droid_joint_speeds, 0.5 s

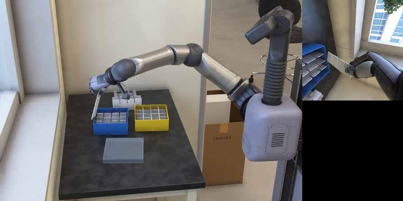R joints 129 23 55 69 -105 -77 24, 643 -207 164, 3 -69 -72, 100 4 0, 0, tips 17 36 104, 18 47 105, 7 42 104, -8 37 46. Torso joints 618. Base. Camera 559 1257 845, -7 -89 -44, -100 8 0

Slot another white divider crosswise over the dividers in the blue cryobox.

[0.01, -0.01, 0.00, -0.03, 0.02, -0.01, -0.03, 1.00, -0.004, 0.000, 0.000, 0.000, 0.000, 0.000, 0.000, -0.001, -0.001, 0.000, 0.000, 0.000, 0.000, 0.000, 0.000, 0.000]
